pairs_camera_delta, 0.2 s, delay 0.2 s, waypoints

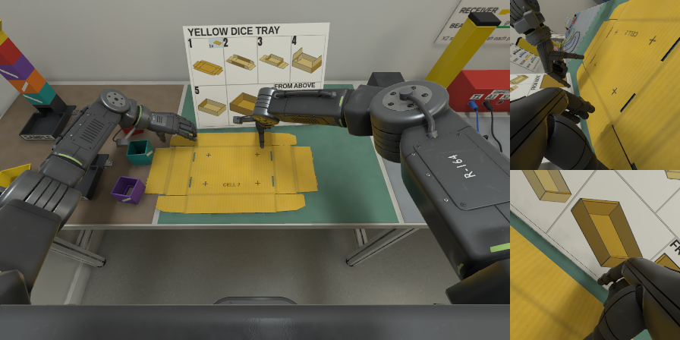R 21 -114 762, 1 62 78, 0 -78 62, 60, tips 12 -11 103, 13 88 104, 5 36 62, -8 34 55, -18 33 50. L -236 -97 748, 13 30 95, -99 7 11, 81, tips 13 11 103, 18 -89 104, 4 -89 106, -11 -90 102, -24 -88 86. Base. Head 0 57. Camera 1424, 0 -54 -84

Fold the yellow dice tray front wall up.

R: position x=+0 y=+0 z=+0 rotation rx=+0.4 ry=+0.0 rz=+0.1 grip=+20 thumb thumb_x=+0 thumb_y=+0 thumb_z=+0 index index_x=+4 index_y=+1 index_z=+0 middle middle_x=-1 middle_y=+51 middle_z=+43 ring ring_x=-3 ring_y=+44 ring_z=+49 little little_x=-4 little_y=+34 little_z=+42 | L: position x=+0 y=+0 z=+0 rotation rx=-0.3 ry=-0.1 rz=+0.0 thumb thumb_x=+0 thumb_y=+0 thumb_z=+0 middle middle_x=+0 middle_y=+0 middle_z=+0 | base forward=+0 left=+0 turn_left=+0.0 | head pan=+0.9 tilt=-0.4
